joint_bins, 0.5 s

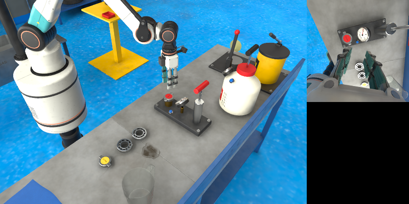R joints 57 36 138 0 88 150, 368 -514 247, 2 -3 -100, -45 -89 2, 45. Torso joints 305. Camera -333 -1078 939, 53 51 -68, 68 -73 -2

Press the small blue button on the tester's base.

128 135 133 129 134 139 95 128
